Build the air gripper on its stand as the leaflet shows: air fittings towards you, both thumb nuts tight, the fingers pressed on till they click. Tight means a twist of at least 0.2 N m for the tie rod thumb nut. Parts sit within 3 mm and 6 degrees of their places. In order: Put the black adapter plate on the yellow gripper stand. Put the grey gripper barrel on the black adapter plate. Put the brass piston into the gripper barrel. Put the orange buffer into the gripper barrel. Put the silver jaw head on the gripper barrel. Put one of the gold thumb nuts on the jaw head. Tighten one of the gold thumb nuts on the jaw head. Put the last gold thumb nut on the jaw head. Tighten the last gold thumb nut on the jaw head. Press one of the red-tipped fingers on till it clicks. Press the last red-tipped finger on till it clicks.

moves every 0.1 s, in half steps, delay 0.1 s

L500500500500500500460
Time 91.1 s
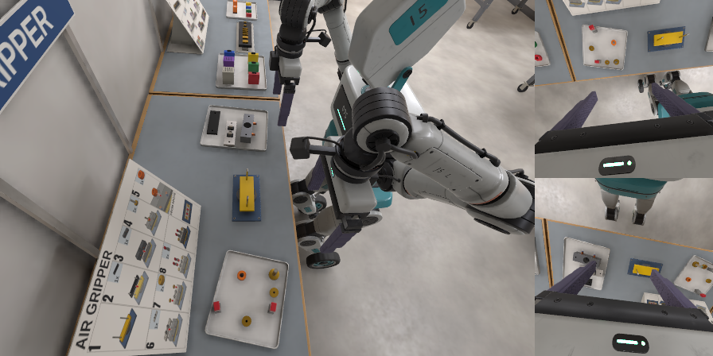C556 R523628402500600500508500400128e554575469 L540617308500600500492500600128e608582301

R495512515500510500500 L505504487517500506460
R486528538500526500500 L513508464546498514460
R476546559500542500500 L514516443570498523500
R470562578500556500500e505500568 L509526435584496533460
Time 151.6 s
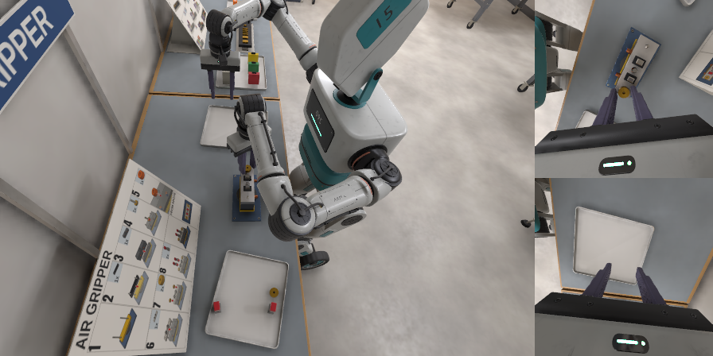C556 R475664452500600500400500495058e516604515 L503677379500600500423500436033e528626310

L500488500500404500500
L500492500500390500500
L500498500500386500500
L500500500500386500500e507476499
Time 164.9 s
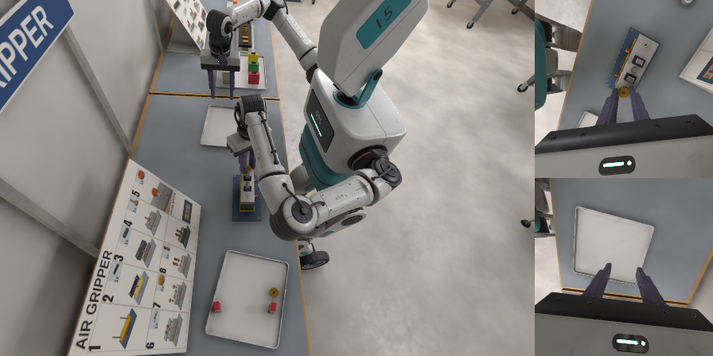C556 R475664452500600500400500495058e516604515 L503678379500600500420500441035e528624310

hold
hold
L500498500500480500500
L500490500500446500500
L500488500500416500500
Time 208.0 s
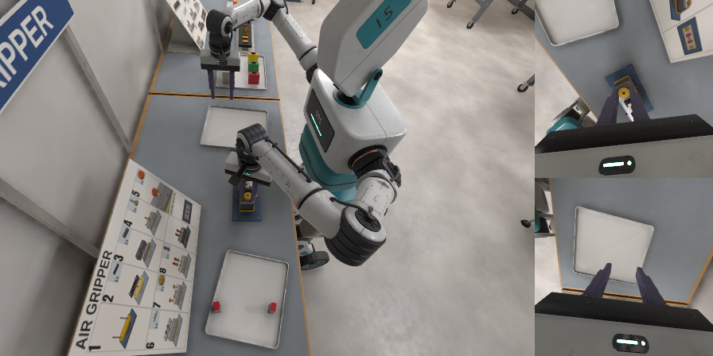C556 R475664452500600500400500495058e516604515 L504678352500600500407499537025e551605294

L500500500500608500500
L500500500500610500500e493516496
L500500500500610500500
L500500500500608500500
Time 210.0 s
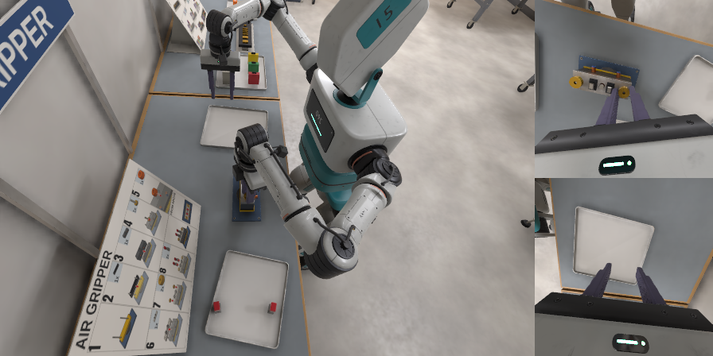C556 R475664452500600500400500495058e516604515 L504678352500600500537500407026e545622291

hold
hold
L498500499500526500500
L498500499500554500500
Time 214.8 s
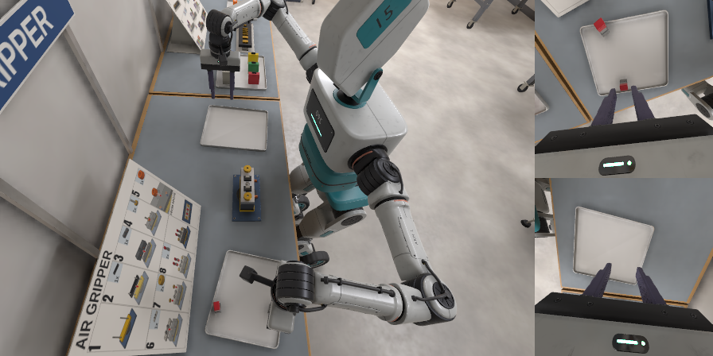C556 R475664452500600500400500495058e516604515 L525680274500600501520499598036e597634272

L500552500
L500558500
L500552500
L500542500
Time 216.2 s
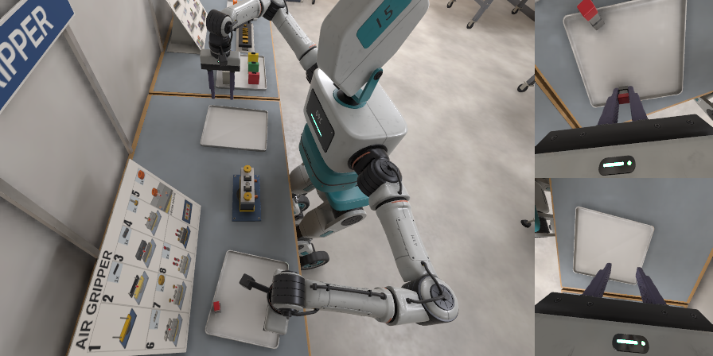C556 R475664452500600500400500495058e516604515 L525697275500600500521500598021e600637272

L486444560500526500500e472482501
L480450593501538498500e456474502
L477454608501544498500
L477458610500544500500
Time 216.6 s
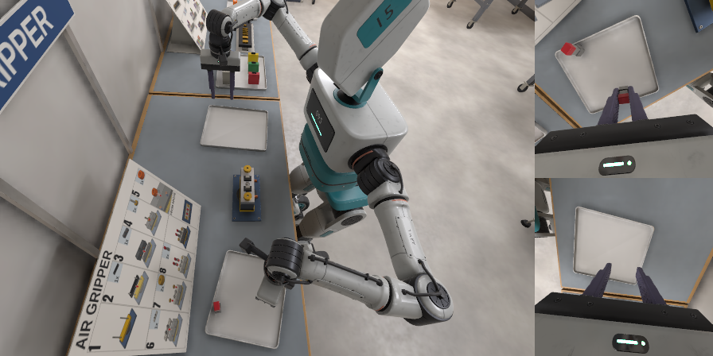C556 R475664452500600500400500495058e516604515 L521686290500600500543500590021e594634272

L476462612500544500500
L476464612501544498500
L474466613503544499500e420462523
L474468613503544499500
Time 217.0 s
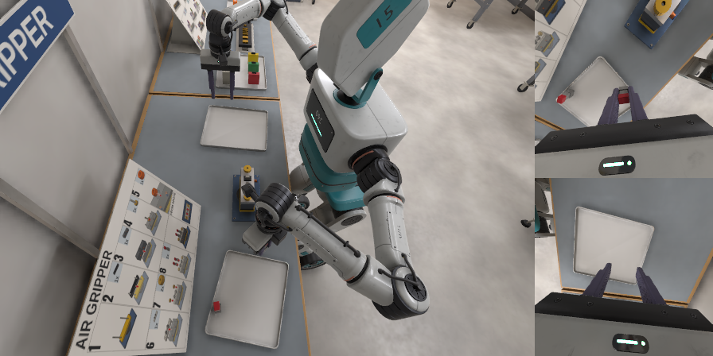C556 R475664452500600500400500495058e516604515 L516677314500600499571500571021e579628274

L476468614502546501500
L476470614502546501500
L476472614503544499500e416462555
L476474614503542499500
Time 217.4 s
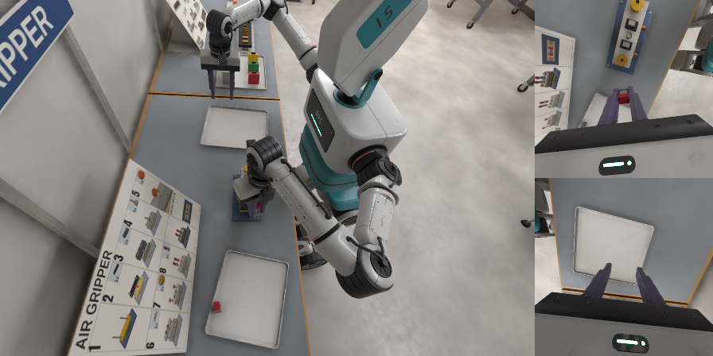C556 R475664452500600500400500495058e516604515 L510670339500600499591500543021e560620282

L476476614502542501500
L477482610502542501500
L482492590502532501500
L486502565502522501500
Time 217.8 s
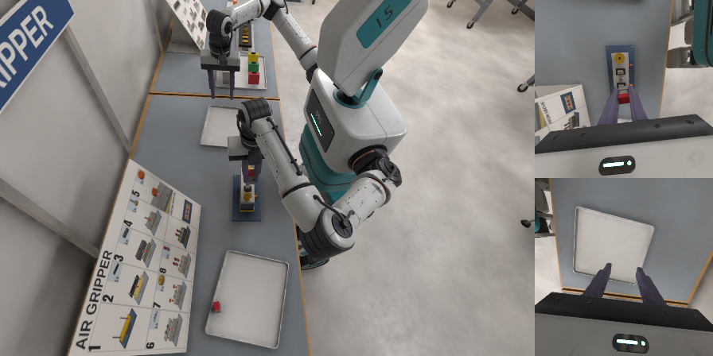C556 R475664453500600500400500495058e516604515 L504666366501600500599499510021e539613301

L490508536
L496512516
L500512504e500500500
L499510502e501500498
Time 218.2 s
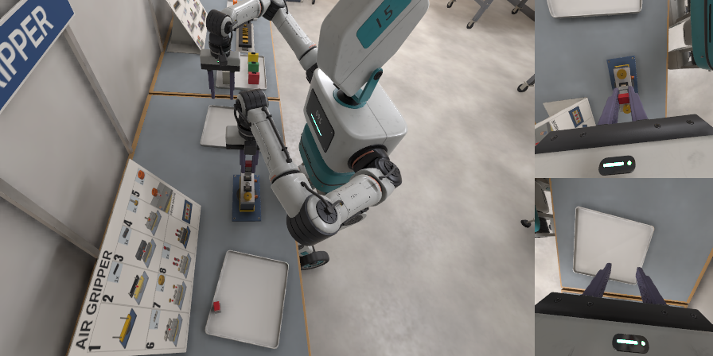C556 R475664452500600500400500495058e516604515 L503668371501600500600499506021e536613304

L500506500e501500498
hold
hold
hold
L498506499
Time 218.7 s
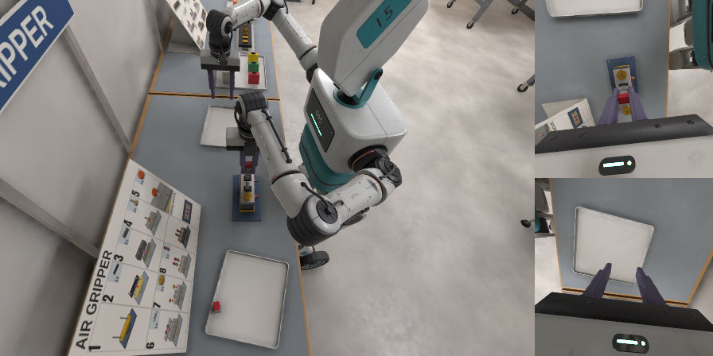C556 R475664452500600500400500495058e516604515 L503669371500600500600499506021e536613304

L499512497500502500500
L501514498
L500514500
L500514500
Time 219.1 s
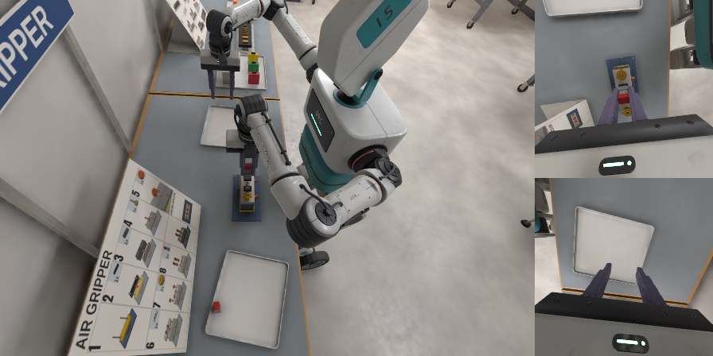C556 R475664452500600500400500495058e516604515 L503671370501600500600499505021e536614304

L500516500
L500516500
L500516500
L500518500
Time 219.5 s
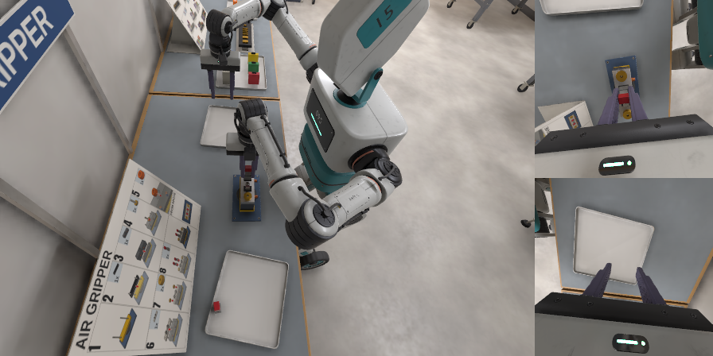C556 R475664452500600500400500495058e516604515 L503674371500600500600500505021e535616303

L500524500
hold
hold
L500514500
L500506500
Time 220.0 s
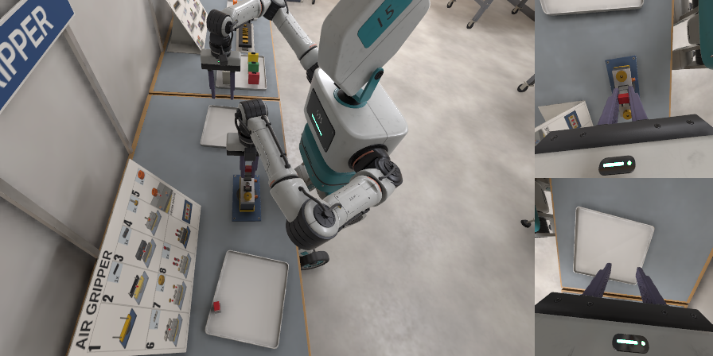C556 R475664452500600500400500495058e516604515 L503674371500600500600500505021e535616303

L500498500
L500492500
hold
L500490500
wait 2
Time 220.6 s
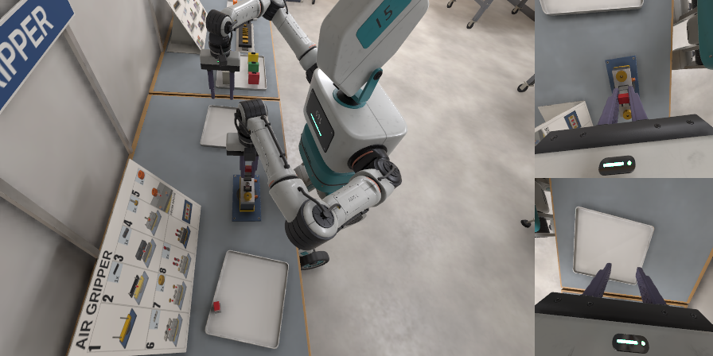C556 R475664452500600500400500495058e516604515 L503674371500600500600500505021e535616303

L500494500500500500513
L500498500
hold
hold
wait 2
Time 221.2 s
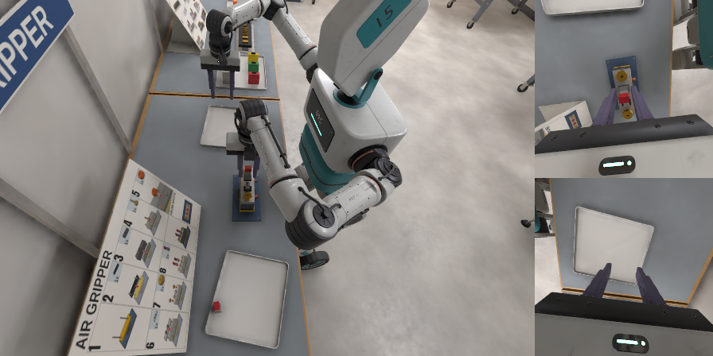C556 R475664452500600500400500495058e516604515 L503673371500600500600500505034e535616303

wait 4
L501502498
hold
L500502500
hold
hold
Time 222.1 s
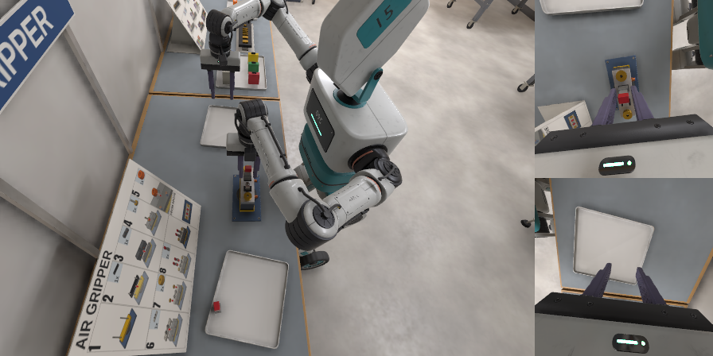C556 R475664452500600500400500495058e516604515 L503674370500600500600500505034e535616303

L500470500
L500438500500498500500e510464507
L499412493500490500500
L497402480500480500500
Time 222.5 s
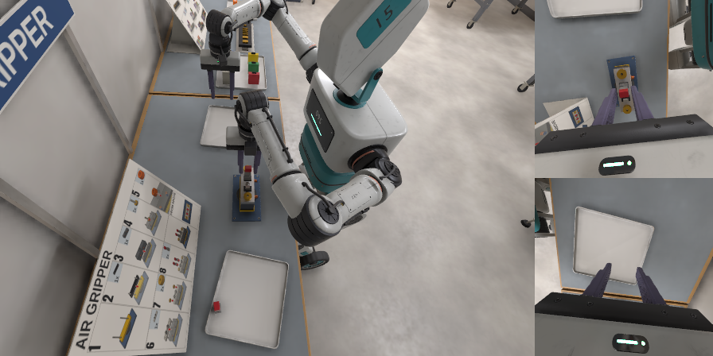C556 R475664452500600500400500495058e516604515 L503665370500600500600500507034e536612304

L492428443500464500500e535466480
L485466406498450499503e558472456
L481494388500444500500e558494447
L480510385500442500500e549516447
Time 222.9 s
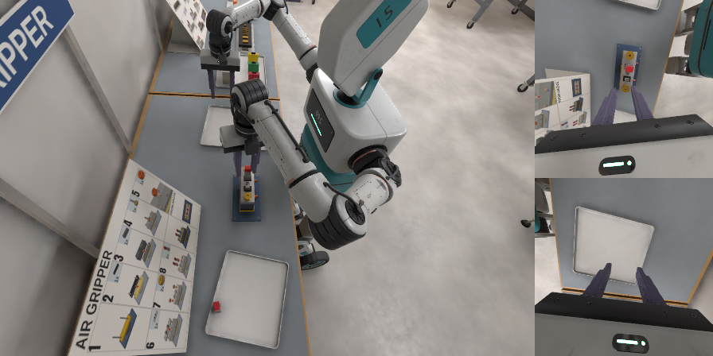C556 R475664452500600500400500495058e516604515 L501652355500600500593500536034e544605300

L480522385498442499500e543522453
L481528388498442499500e540524458
L480532389500442500500e538526463
L480536389498444499500e535524469
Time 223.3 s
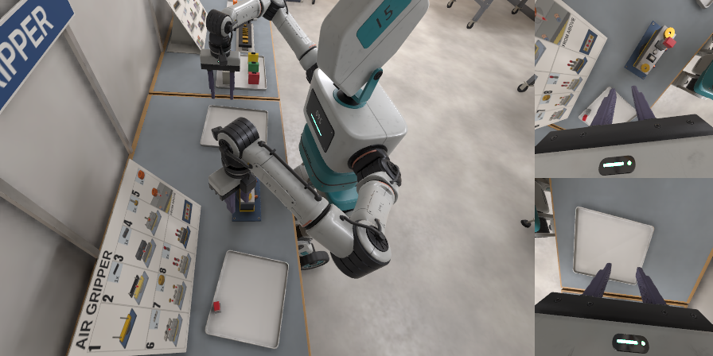C556 R475664452500600500400500495058e516604515 L497657330500600501568499573037e555609289

L480538389497444501500
L481538390497442501500
L480540392500442500500
L480542392499444502500
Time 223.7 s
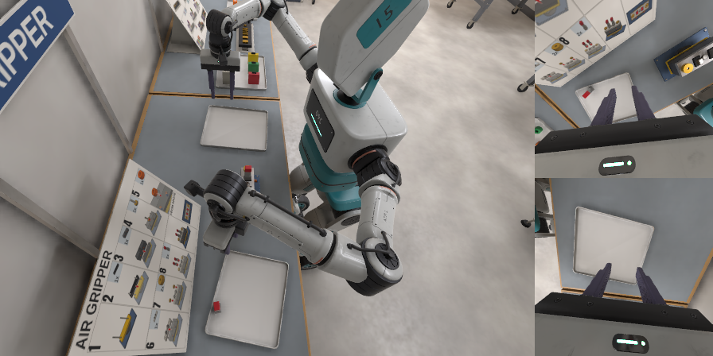C556 R475664452500600500400500495058e516604515 L493665306500600501531499595037e561615283

L481544395497444501500
L482544398498444499500e500516496
L484540412497452501500e498506499
L487534432497464501500e496508500
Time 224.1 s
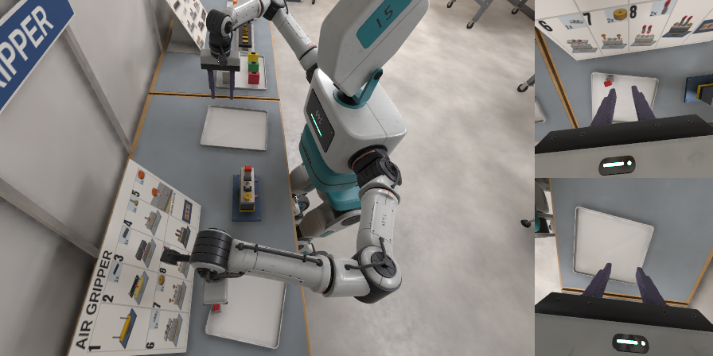C556 R475664452500600500400500495058e516604515 L489675283501600501489499599037e563620281

L490524456499482502500
L493516476
L497508489
hold
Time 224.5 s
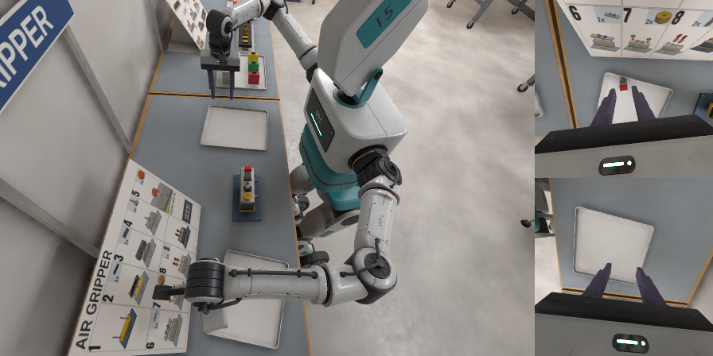C556 R475664452500600500400500495058e516604515 L487680274500600501477499597037e562622281

hold
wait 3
L499498502
hold
hold
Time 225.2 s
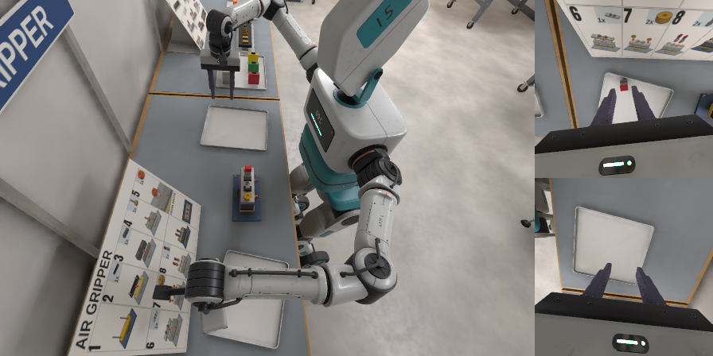C556 R475664452500600500400500495058e516604515 L487680274500600500477499597037e562622281

hold
L500516500500498500500
L500534500
L500552500
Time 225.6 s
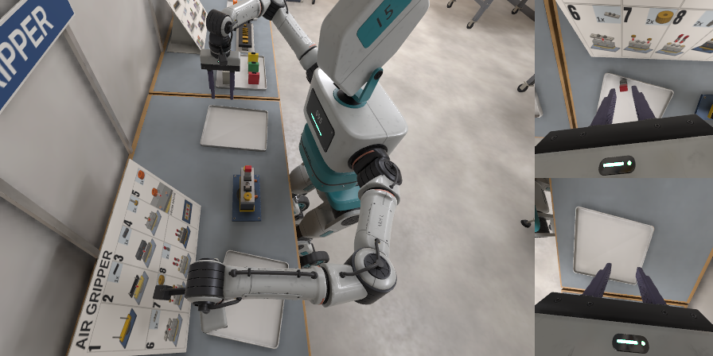C556 R475664452500600500400500495058e516604515 L487682275500600500477500597037e562622280

L500558500
L500554500
L500544500
L500530500
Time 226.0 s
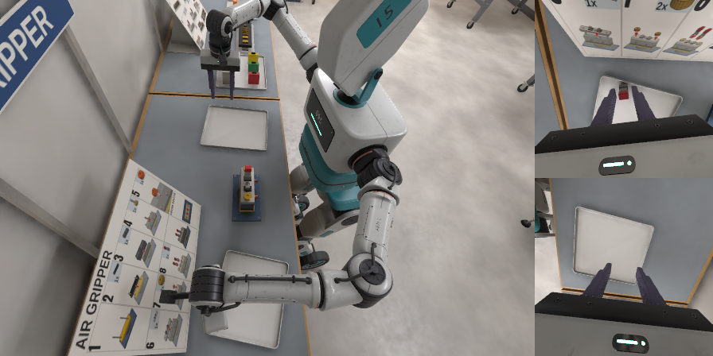C556 R475664452500600500400500495058e516604515 L487694275500600500476500597037e562627279

L500518500500500500463
L500508500
hold
L500502500
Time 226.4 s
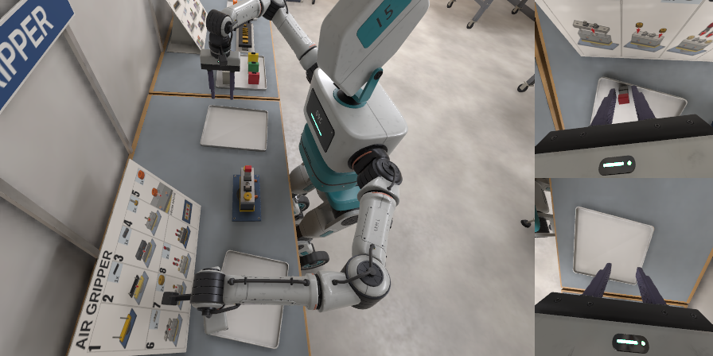C556 R475664452500600500400500495058e516604515 L487697275500600500476500597031e562629279

hold
hold
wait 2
L505478516500490500500
L509456539500478500500e509474500
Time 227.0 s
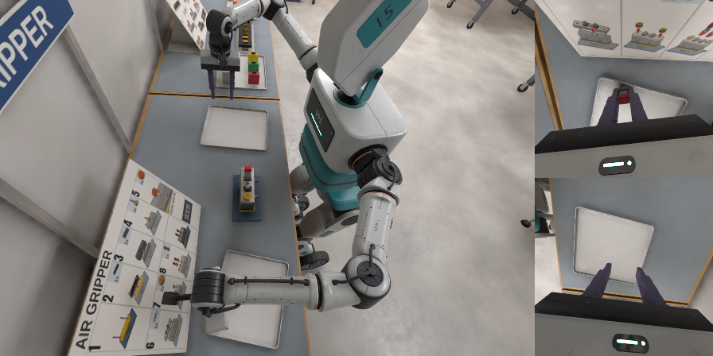C556 R475664452500600500400500495058e516604515 L487697275500600500475500597021e562629279

L513444568500464500500
L519446596500452500500
L522450607501448498500
L523454610503448499500
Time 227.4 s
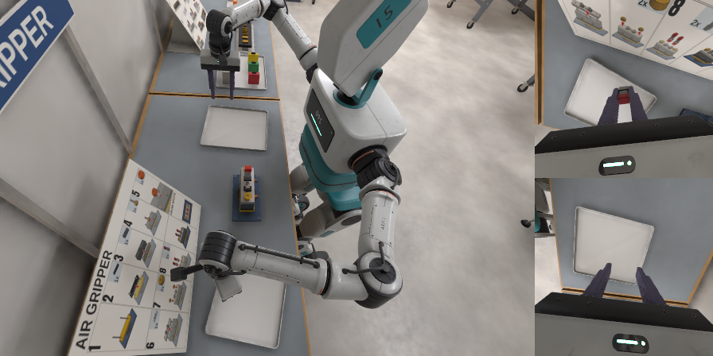C556 R475664452500600500400500495058e516604515 L490686292499600499448500585021e565623279

L522456612503446499500e489470512
L521458613503446499500e481464519
L523460614501446498500e473464524
L522462616501446498500e470466527
